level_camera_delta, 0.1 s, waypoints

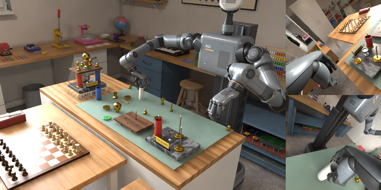R 7 705 1714, 2 100 -1, 96 -2 -27, 31, tips 16 24 123, 26 71 125, 6 71 124, -13 40 64. L 336 548 1021, 0 100 0, 89 0 46, 20, tips 17 -29 123, 25 -65 125, 6 -65 124, -13 -40 67. Base. Camera 799, 1 40 91, 100 -2 0

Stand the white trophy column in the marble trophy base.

R500496500501501500486t502518496i499489497m500490497r500500497 L500500500502499500500t500501500i500500500m500501500r500500500 B500500500
